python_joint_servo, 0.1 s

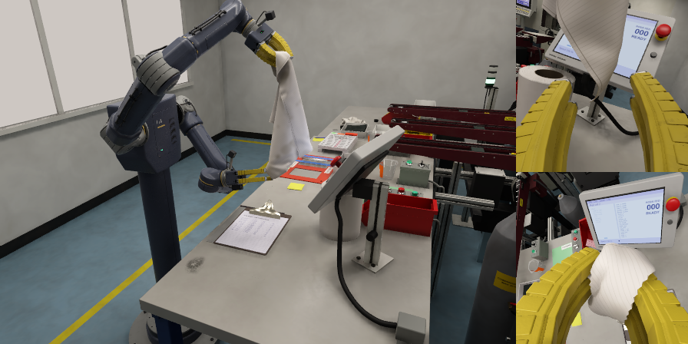R joints 129 26 -84 83 -133 106 55, 685 -123 1542, 77 3 -64, -31 -85 -42, 1. L joints 42 -12 -66 95 -29 -97 114, 626 -181 1149, 98 5 18, -2 -93 37, 63. Camera 973 -1339 1661, -29 88 -38, 95 31 -3
right.servo_j([2.252, 0.451, -1.474, 1.454, -2.316, 1.857, 0.954])
right.gripper.move(0.001)
left.servo_j([0.728, -0.211, -1.156, 1.667, -0.509, -1.701, 1.989])
left.gripper.move(0.063)

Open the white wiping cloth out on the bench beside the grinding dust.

right.gripper.move(0.000)
left.servo_j([0.796, -0.149, -1.194, 1.679, -0.436, -1.657, 1.911])
left.gripper.move(0.062)
